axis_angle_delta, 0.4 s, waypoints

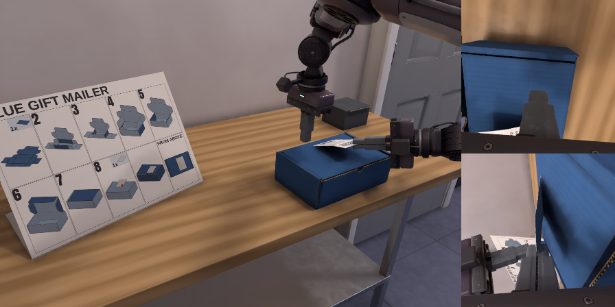R 496 -7 123, 86 46 -22, -26 3 -97, 0. L 580 91 136, 0 0 -100, 99 -11 0, 0. Base. Camera 52 712 498, 71 -53 -46, -59 -80 1

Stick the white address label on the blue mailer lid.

right position: -0.6 0.1 -1.9; gripper: 0.0
left position: 0.0 0.0 0.0
base: 0.0 0.0 0.0
